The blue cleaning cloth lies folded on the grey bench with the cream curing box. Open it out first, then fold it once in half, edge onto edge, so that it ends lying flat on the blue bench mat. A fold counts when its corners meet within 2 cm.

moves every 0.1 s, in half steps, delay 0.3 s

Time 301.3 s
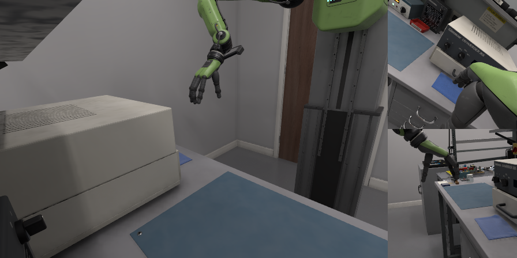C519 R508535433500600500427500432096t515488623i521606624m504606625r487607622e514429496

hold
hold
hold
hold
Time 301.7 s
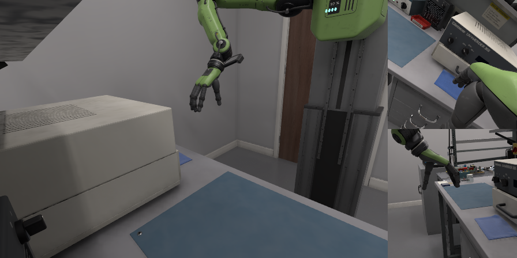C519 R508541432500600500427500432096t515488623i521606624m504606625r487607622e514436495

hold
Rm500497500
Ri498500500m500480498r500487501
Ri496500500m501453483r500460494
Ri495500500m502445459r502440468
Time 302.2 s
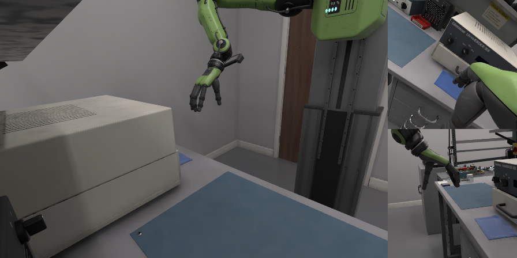C519 R508541432500600500427500432096t515488623i521606624m504606625r487607622e514436496

Rm502462455r503450451
R500500500i498500500m501486468r503477454
hold
hold
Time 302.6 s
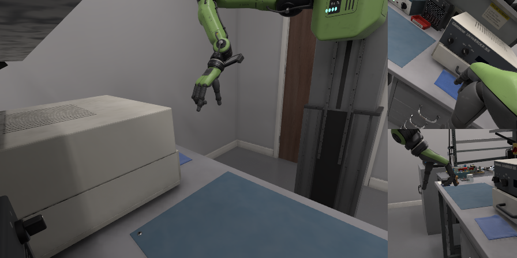C519 R508541432500600500427500432075t515488623i517605624m505550596r488551602e514436496

R494496499490494500500t500501500i500498500
R487492497482488502500t500510501i500490501r500500499
R485492495477488507500t500514501i500487501
R487494495476488511500t500515501i500485501
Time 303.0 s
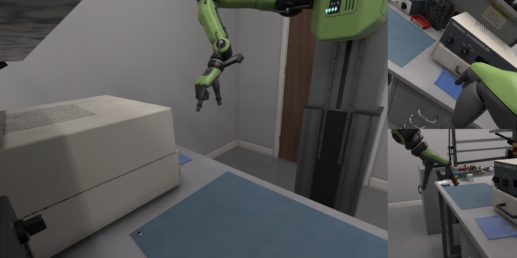C519 R508541432500600500427500431072t515488623i515605624m506544575r490540567e514436496

R486500491476490513500t500513500i500486500
R485502489479494517500t500513500i500487500
R483506489480498519500t500508500i500494500
R481510488480502521500t500506500i500496500m501500499r500500499
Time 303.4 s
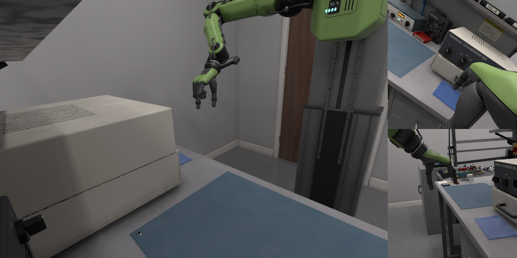C519 R505540431497599486433487427051t515501624i515591625m506544574r490540566e524450514

R479516486482508520500t500501500i500497500m501500500r500501500
R478520484484512518500t500503500
R475526479485516516500t500499500i499500500
R472530474488520513500t500504500i500496500m500500499r500500499
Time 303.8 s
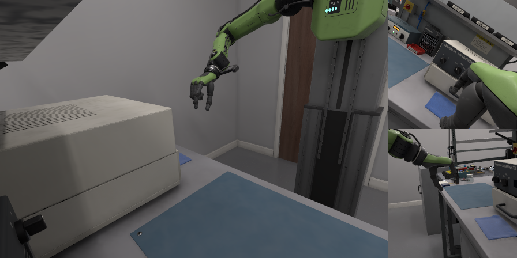C519 R500541428483594470438466429033t515514624i516579625m506544574r490540566e539472525

R469538470492524510500t500503500i500499500m499500500r500499500
R466544465497526507500t500504500i500496500r500499500
R463550455507526503500t500501500i500501500
R461554445514524497500
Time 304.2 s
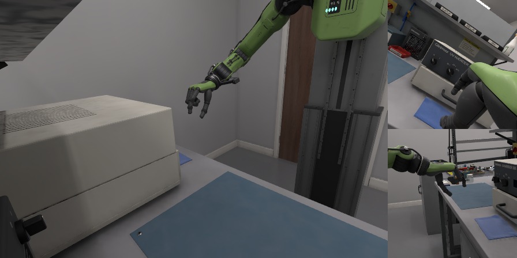C519 R494546424470588464434453441029t515516624i515576625m507544574r490541566e556498522

R465552442523518493500
R467548444528510490500
R473542451532504489500
R478536458532498487500
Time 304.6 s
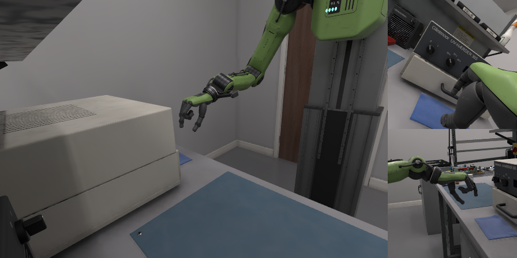C519 R487557415464590475425456451027t515518624i515576625m506544574r490540566e567522501

R484530463532492489500
R484528467532488489500
R487528468531484491500
R489526470529482492500
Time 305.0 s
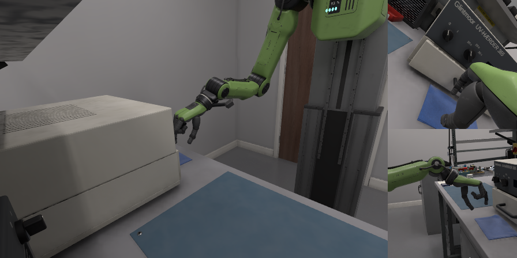C519 R482564406470595494421472445027t515518624i515576625m506544574r490540566e566530477

R492522471527480492500
R492518473525480492500
R496512482515488495500
R498504492505496497500
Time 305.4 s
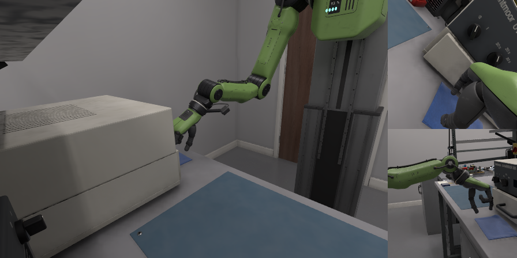C519 R480571400477596514427493432027t515518624i515576625m506544574r490540566e561530462

hold
R500498500500500500500
R502502500
R500514500
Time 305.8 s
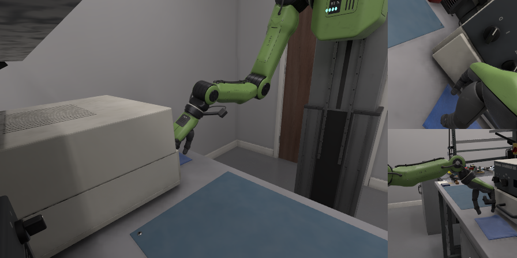C519 R479573397479595522433502426027t515518624i515576625m506544574r490540566e558529455

R500528500
R500526500
R502518500498500500500
R500510500
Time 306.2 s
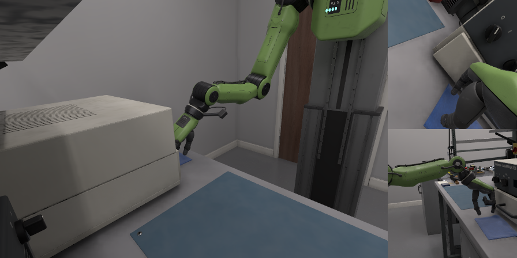C519 R479575397479595522433502426027t515518624i515576625m506544574r490540566e558529455

R500508500500500500500
R500504500
hold
hold
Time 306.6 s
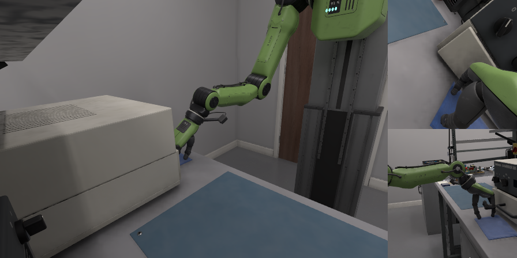C519 R479578397479596521433501426027t515518624i515576625m506544574r490540566e559529454

Rt500505500i500495500
hold
Rt500505500
Rt500504500i500495500
Rt500504500
Rt500504500i500495500
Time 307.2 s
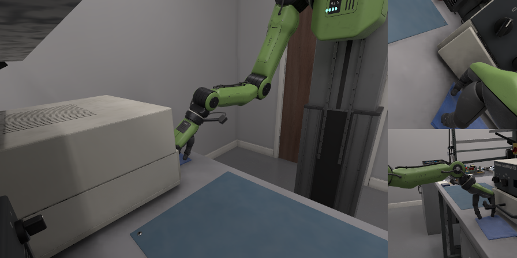C519 R479578397479596521433501426023t515521624i515574625m506544574r490540566e558529454

Rt500505500i500495500
Rt500505500i500495500
Rt500505500i500495500
Rt500505500i500494500
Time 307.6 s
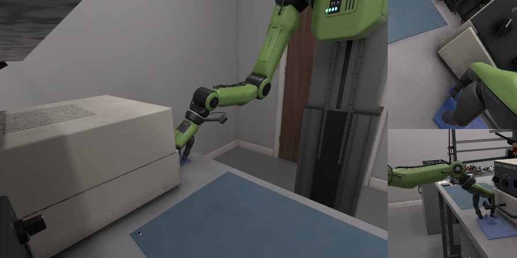C519 R479578397479596521433501426017t515525625i515570625m506544574r490540566e558529454

Rt500505500i500494500
Rt500505500i501494500
Rt500505500i501494500
Rt500505500i501494500
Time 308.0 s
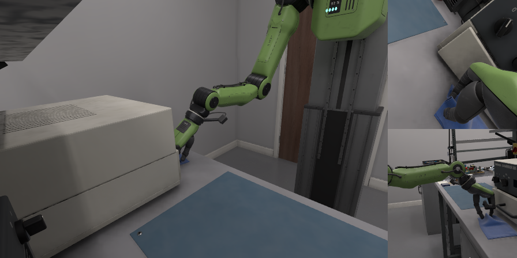C519 R479578397479596521433501426010t515530625i515565626m506544574r490540566e558529454

Rt500505500i500494500
Rt500505500i501493500
Rt500506500i501493499
Rt500508499i501492498
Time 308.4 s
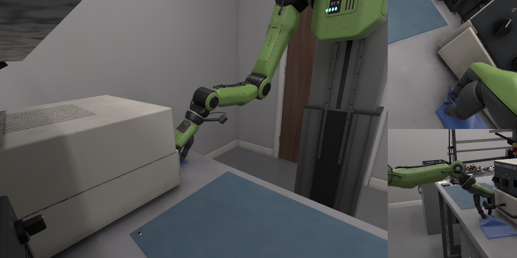C519 R479578397479596521433501426000t515536625i516558626m506544574r490540566e558529454

Rt501506499i501494499
Rt501510497i502490497m501500499r500500499
Rt501512496i502487496m501500497r500500497
hold
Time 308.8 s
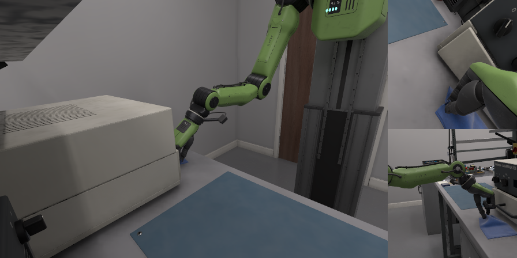C519 R479578397479596521433501426000t514538626i516555626m506544574r490540566e558529454

Rm500500497r500500497
Rm500500497r500500497
Rt501512496m500500497r500500497
Rm500500497r500500497
Rm500500497r500501498
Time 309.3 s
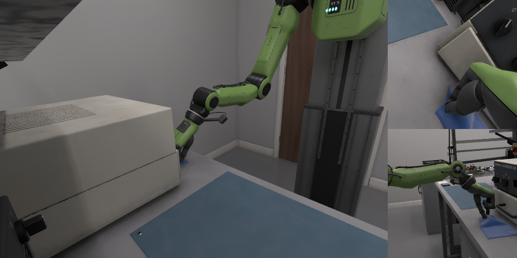C519 R479578397479596521433501426000t515538626i516554626m507544571r490540562e558529454

Rm500500497r500501498
hold
R500496502m500501498r500501499
R500480502
R500466500r500501499
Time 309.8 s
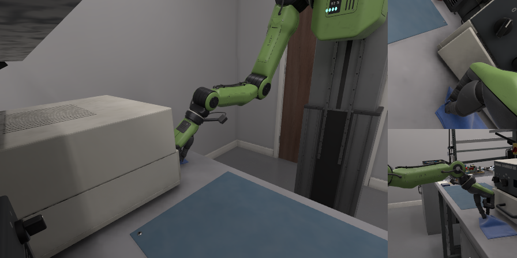C519 R479578397479596521433501426000t515538626i516553626m507544566r490541559e558529454

R500458500500500502500
R500466500
R500482500
hold
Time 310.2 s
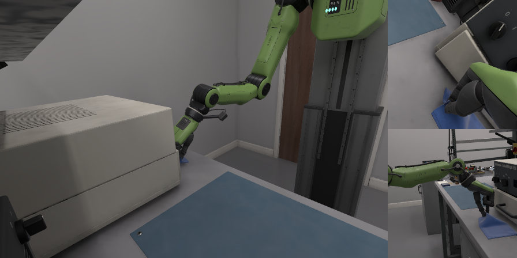C519 R479575397479595521433502426000t515538626i516553626m507545564r490542558e558529455

hold
hold
R529498473494502493500
R558494446486506485500
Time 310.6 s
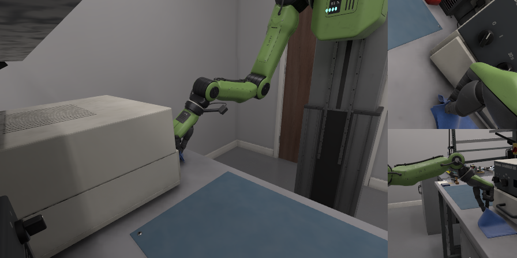C519 R479570397478595522433501426000t515538626i516553626m507545564r490542557e558529455

R575492430482506482500
R573492431480506482500
R573494431480506482500
R571494431481508480500
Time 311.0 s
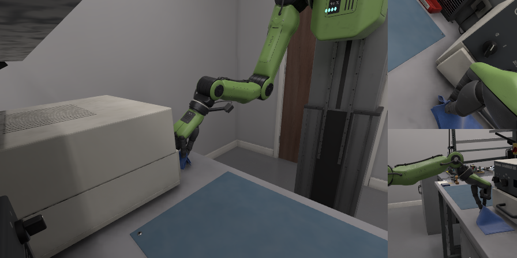C519 R486570390485598516431501428000t515538626i516553626m507545564r490542557e560530452

R570496429482508475500
R566496428486510474500
R560498429490510472500
R552500431492512471500
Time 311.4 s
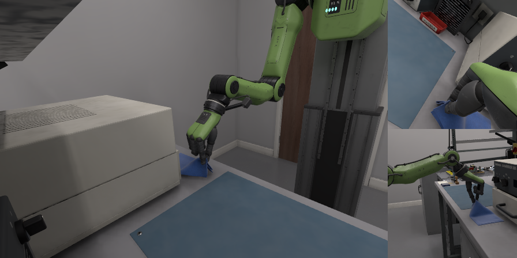C519 R501569376499600503428501431000t515538626i516553626m507545564r490542557e569531444

R546500430494512471500
R537500428492514473500
R521500421489516478500
R504500417484520485500
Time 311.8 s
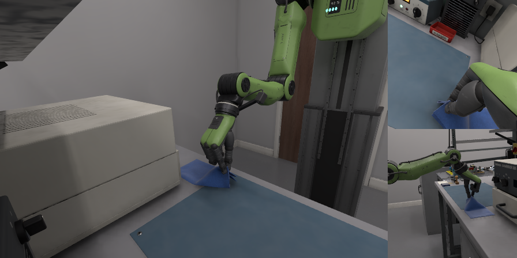C519 R514568362519598495424511436000t515538626i516553626m507545564r490542557e573530434

R486500419480522492500
R475502426475524497500
R466502438472524502500
R458502448473524506500
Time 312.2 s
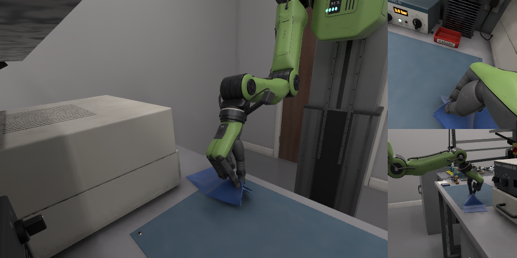C519 R518568347530594486419517443000t515538626i516553626m507545564r490542557e571525423

R453502455473522508500
R454504461475520508500
R468502476483512506500
R486500493493506504500
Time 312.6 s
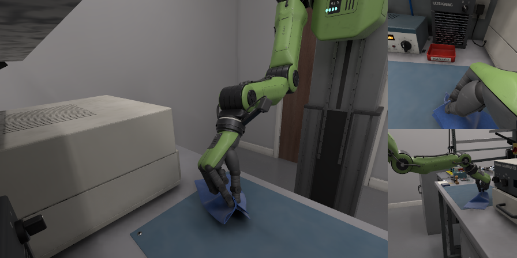C519 R510568331525589462410507457000t514538626i516553626m507545564r490542557e568521418

hold
hold
hold
hold
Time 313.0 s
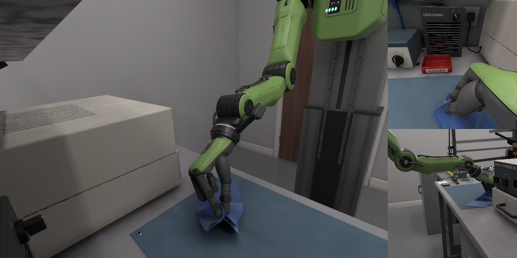C519 R505569327520586452407501463000t514538626i516553626m507545564r490542557e564519416

R498502498
hold
hold
hold
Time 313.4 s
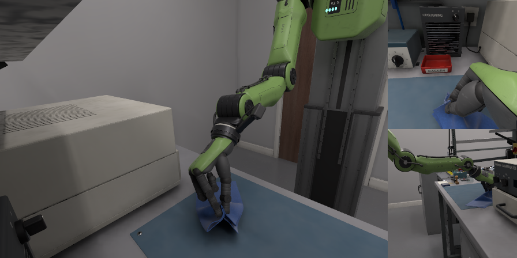C519 R505569327519586452407500463000t514538626i516553626m507545564r490542557e565519416

R500520502498504498500
R500538502494506499500
R500544502494506499500
R500534500496504499500
R500526500
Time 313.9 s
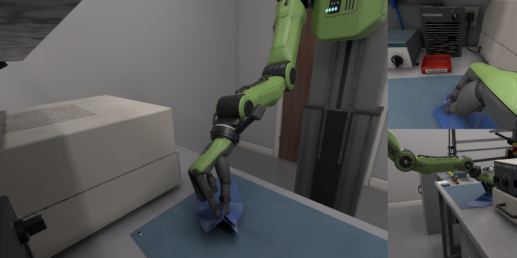C519 R505570327519585451407500464000t514538626i516553626m507545564r490542557e564518416

R500518500
R500508500500500500500
R500506502
hold
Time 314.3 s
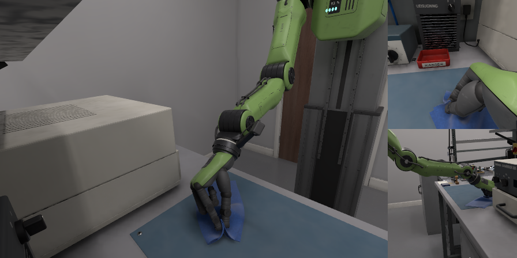C519 R505577327518584448406500467000t514538626i516553626m507545564r490542557e563518416

hold
Rt501509497i501493498m500499501r500500501
Rt500493500i499509501m500499504r500499504
Rt500476500i498528501m500500506r500499505
Rt500471499i499531499m500500506r500499506
Rt499471498i500527497m500500506r500499505
